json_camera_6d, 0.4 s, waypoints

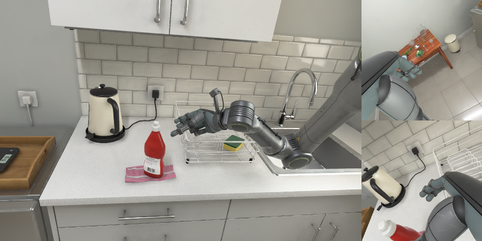R -12 25 869, -89 39 22, 11 -28 95, 100, tips 18 -3 148, 28 114 149, 8 114 149, -12 48 79, -25 46 71. L 240 60 -106, -9 89 44, 99 2 16, 114, tips 18 13 147, 25 -124 148, 5 -124 149, -15 -125 145, -33 -123 122. Camera 603, 9 -89 -44
{"right": {"position": [-0.012, 0.025, 0.869], "rotation": [-0.433, -0.878, -0.205, 0.113, -0.279, 0.954], "gripper": 0.100, "thumb": [0.018, -0.003, 0.148], "index": [0.028, 0.114, 0.149], "middle": [0.008, 0.114, 0.149], "ring": [-0.012, 0.048, 0.079], "little": [-0.025, 0.046, 0.071]}, "left": {"position": [0.240, 0.060, -0.106], "rotation": [-0.138, -0.448, 0.884, 0.987, 0.016, 0.162], "gripper": 0.114, "thumb": [0.018, 0.013, 0.147], "index": [0.025, -0.124, 0.148], "middle": [0.005, -0.124, 0.149], "ring": [-0.015, -0.125, 0.145], "little": [-0.033, -0.123, 0.122]}}

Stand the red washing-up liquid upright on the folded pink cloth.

{"right": {"position": [0.016, -0.029, 0.881], "rotation": [-0.534, -0.812, -0.237, 0.016, -0.290, 0.957], "gripper": 0.100, "thumb": [0.018, -0.003, 0.148], "index": [0.028, 0.114, 0.149], "middle": [0.008, 0.114, 0.149], "ring": [-0.012, 0.048, 0.078], "little": [-0.025, 0.047, 0.070]}, "left": {"position": [0.240, 0.059, -0.105], "rotation": [-0.138, -0.446, 0.884, 0.987, 0.017, 0.163], "gripper": 0.114, "thumb": [0.018, 0.013, 0.147], "index": [0.025, -0.124, 0.148], "middle": [0.005, -0.124, 0.149], "ring": [-0.015, -0.125, 0.145], "little": [-0.033, -0.123, 0.122]}}
